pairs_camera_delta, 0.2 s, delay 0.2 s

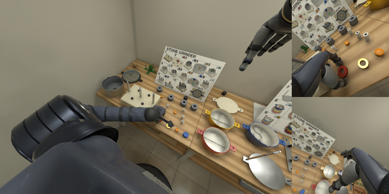R 319 -122 342, 0 62 78, 64 -60 48, 96, tips 15 -12 123, 21 106 124, 4 106 125, -13 107 122, -28 104 102. L 93 142 726, 0 62 79, -53 67 -52, 49, tips 15 -15 124, 23 -79 125, 6 -80 125, -10 -40 67, -22 -39 60. Base. Head 40 52. Camera 675, 0 -62 -78

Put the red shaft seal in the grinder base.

R: position x=+0 y=+0 z=+0 | L: position x=+0 y=+1 z=+2 grip=+1 thumb thumb_x=+0 thumb_y=+0 thumb_z=+0 middle middle_x=+0 middle_y=+0 middle_z=+0 little little_x=+0 little_y=+0 little_z=+0 | head pan=-0.1 tilt=+0.0
